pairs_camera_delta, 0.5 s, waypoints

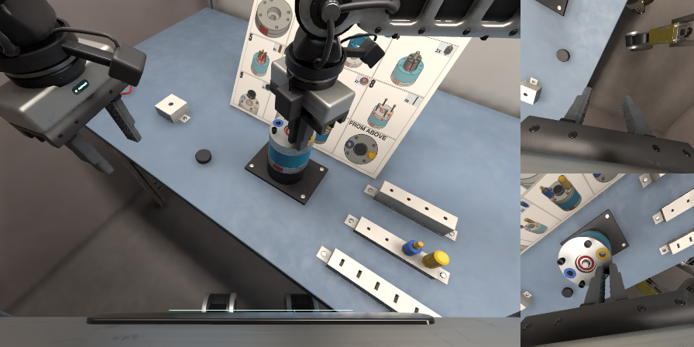R 65 -58 394, 0 54 84, 58 69 -44, 9. L -199 -35 323, 0 54 84, -36 78 -50, 50. Base. Head 0 57. Camera 447, 0 -54 -84

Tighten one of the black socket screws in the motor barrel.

R: position x=+0 y=+0 z=+0 rotation rx=+0.0 ry=+8.5 rz=+13.4 grip=-1 | L: position x=+0 y=+0 z=+0 | base forward=+0 left=+0 turn_left=+0.0 | head pan=+0.0 tilt=-0.1
